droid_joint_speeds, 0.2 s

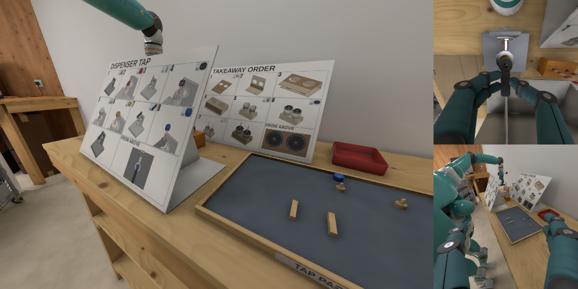R joints 21 61 30 118 133 -84 54, 335 -249 1169, 11 95 -29, 99 -13 -3, 126, tips 0 -75 146, 12 74 147, -12 74 147. L joints 114 97 -122 63 -63 80 -97, 403 653 1006, -2 0 -100, 22 -98 0, 11, tips 0 14 145, 12 -15 146, -12 -14 147. Torso joints 471. Base. Head 48 22. Camera 170 69 1060, 62 69 -37, 74 -67 0

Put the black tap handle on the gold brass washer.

[0.00, 0.00, 0.00, 0.00, 0.00, 0.00, 0.00, 0.00, 0.000, 0.000, 0.000, 0.000, 0.000, 0.000, 0.000, 0.000, 0.000, -0.06, 0.00, 0.00, 0.03, 0.02, -0.07, 0.00, 1.00, 0.000, 0.000, 0.000, 0.000, 0.000, 0.000, 0.000, 0.000, 0.000, 0.000, 0.000, 0.000, 0.00, 0.00, 0.00]
